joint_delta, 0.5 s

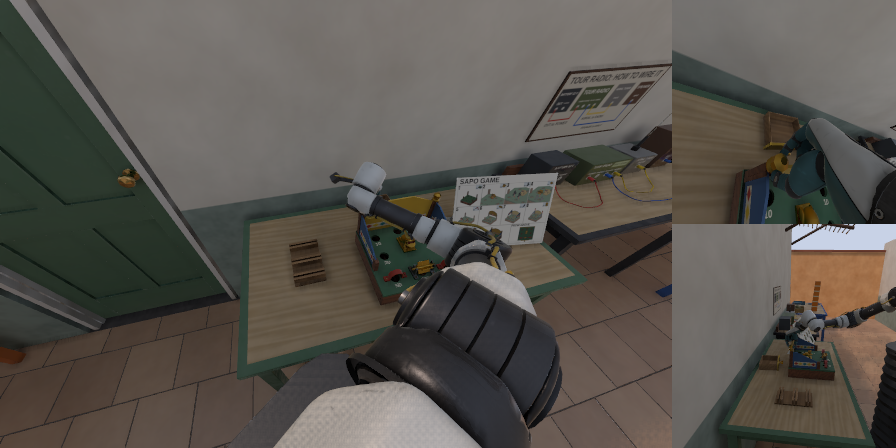R joints -3 59 100 24 -78 70, 410 -579 222, 0 0 -100, 53 -85 0, 12, tips 15 27 124, 15 64 125, 6 45 62, -11 43 56, -22 42 51. Torso joints 428. Base. Head -46 46. Camera 48 -64 772, 48 -50 -72, -72 -70 0

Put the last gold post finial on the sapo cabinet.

R493503510501499504488t502518495i502484495m500500500r501499500l501500500 B500500500
